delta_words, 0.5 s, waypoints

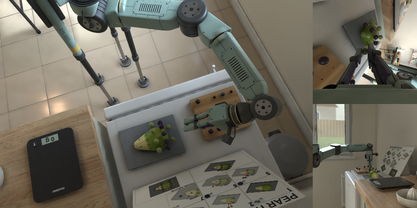R 70 753 178, -78 62 -5, -62 -77 16, 16. Base. Camera 1699, -6 94 32, 100 6 0

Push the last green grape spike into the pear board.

R left 31 down 18 near 6 tipaway 8 ccw 9 tipleft 12 close 4 B500500500
